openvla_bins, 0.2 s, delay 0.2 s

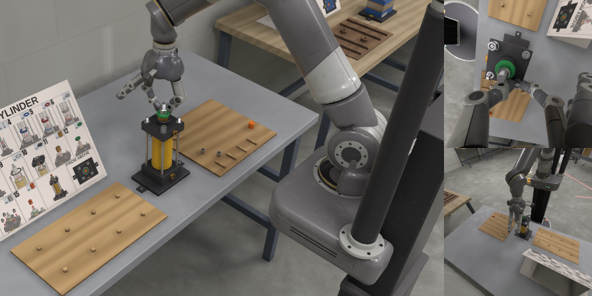R -167 -119 1560, -9 79 61, -90 -33 29, 8, tips 0 -18 175, 30 119 162, 0 13 177, -30 118 162. Base. Camera 1101, 10 -78 -62

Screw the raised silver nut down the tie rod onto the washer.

128 128 128 128 129 129 30 128 127 128 128 128 128 128 129 128 128 128 128 128 128 128
